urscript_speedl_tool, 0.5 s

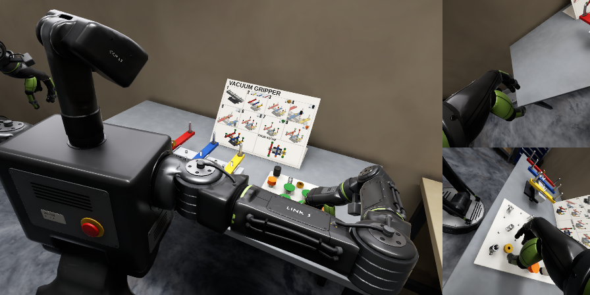R 310 601 575, 0 100 0, -82 0 57, 25, tips 15 19 124, 15 75 125, 6 43 74, -10 40 66, -21 39 59. L -566 394 854, 0 100 0, -25 0 -97, 42, tips 15 -19 124, 23 -76 125, 6 -76 125, -10 -40 66, -21 -39 59. Base. Camera 660, 3 53 85, 100 -6 0

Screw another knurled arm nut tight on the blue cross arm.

speedl(in_tool([-0.006, 0.005, 0.019, 0.00, 0.00, 0.00]), a=5) # right
rq_move(189) # right
set_thumb([0.000, 0.000, 0.000]) # right
set_index([0.000, 0.000, 0.000]) # right
set_middle([0.000, 0.000, 0.000]) # right
set_ring([0.000, 0.000, 0.000]) # right
set_little([0.000, 0.000, 0.000]) # right
speedl(in_tool([-0.001, -0.001, 0.000, 0.00, 0.00, 0.00]), a=5) # left
rq_move(142) # left
set_thumb([0.000, 0.000, 0.000]) # left
set_index([0.000, 0.000, 0.000]) # left
set_middle([0.000, 0.000, 0.000]) # left
set_ring([0.000, 0.000, 0.000]) # left
set_little([0.000, 0.000, 0.000]) # left
set_base([0.000, 0.000, 0.000])
